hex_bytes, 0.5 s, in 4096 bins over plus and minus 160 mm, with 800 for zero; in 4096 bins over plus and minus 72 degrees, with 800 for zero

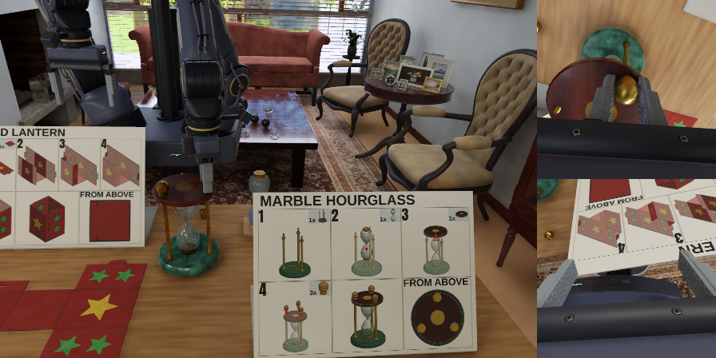R -412 267 878, 0 100 0, -100 0 2, 110. L -120 401 738, 0 100 0, 30 0 -95, 24. Base. Camera 615, 2 46 89, 100 -3 0

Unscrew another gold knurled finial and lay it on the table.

80080080080080080000080B8038008008013DEFFF800800800
